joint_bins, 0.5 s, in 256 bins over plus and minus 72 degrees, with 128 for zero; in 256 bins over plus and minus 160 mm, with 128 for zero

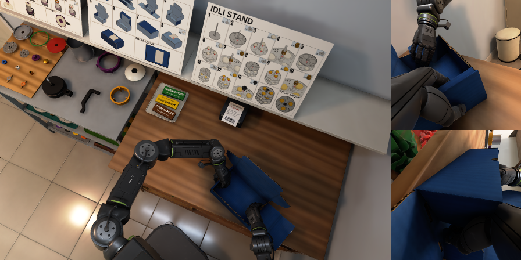R joints 29 47 -54 109 37 -34 -44, 528 -130 823, 72 -8 -69, 10 100 -2, 0, tips 14 33 104, 18 43 105, 4 42 105, -10 41 101, -23 40 91. L joints 73 29 -95 70 122 -66 -63, 494 77 831, -28 3 -96, 10 100 0, 6, tips 14 -33 102, 17 -52 104, 4 -52 104, -11 -56 101, -23 -53 92. Torso joints 710. Base. Camera 250 -6 2122, 27 24 -93, 67 -74 0

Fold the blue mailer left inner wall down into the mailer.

128 129 129 130 128 127 129 0 128 128 128 128 128 128 128 128 128 128 128 128 128 128 128 130 127 126 128 125 127 132 1 130 122 124 128 135 126 129 134 126 128 131 128 128 131 128 128 128 128 128
